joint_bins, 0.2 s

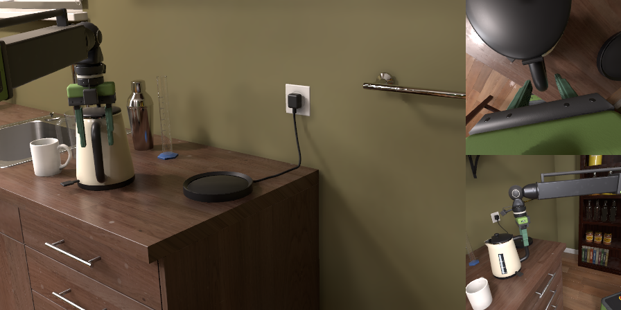R joints -80 366 0 -91 -14, 197 869 1060, 0 -2 -100, 100 8 0, 56. Torso joints 816. Camera 488 -628 1456, 3 96 -29, 100 -4 -5

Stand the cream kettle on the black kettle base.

128 128 128 128 128 130 112
